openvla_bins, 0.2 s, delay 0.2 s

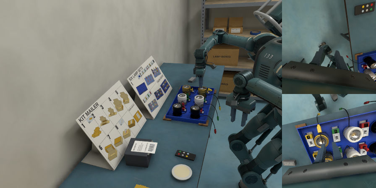R 400 -65 1506, 14 88 44, -36 46 -81, 22. L 436 122 1016, 10 88 47, -60 -32 73, 39. Base. Camera 1605, -10 -88 -47

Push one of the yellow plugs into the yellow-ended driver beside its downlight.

137 127 129 118 141 107 50 128 128 128 128 128 128 90 128 128 128
